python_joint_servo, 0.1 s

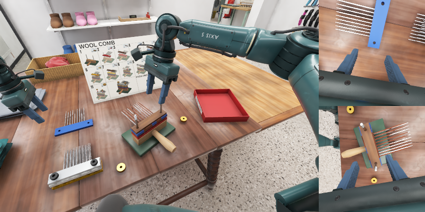R joints 99 35 -91 86 -71 88 -61, 494 -120 195, -9 22 -97, 92 39 1, 60. L joints 95 35 -104 51 -70 80 -71, 612 298 110, 2 -18 -98, -99 -10 0, 60. Torso joints 330. Base. Camera 110 -24 489, 73 -21 -65, -28 -96 0
right.servo_j([1.731, 0.608, -1.587, 1.509, -1.234, 1.529, -1.058])
right.gripper.move(0.060)
left.servo_j([1.654, 0.612, -1.821, 0.887, -1.218, 1.399, -1.235])
left.gripper.move(0.060)
torso.move(0.330)
base.move(0.000, 0.000, 0.000)

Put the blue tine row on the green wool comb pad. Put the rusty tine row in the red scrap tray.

right.servo_j([1.716, 0.630, -1.594, 1.425, -1.262, 1.573, -1.223])
left.servo_j([1.656, 0.615, -1.822, 0.893, -1.220, 1.394, -1.231])
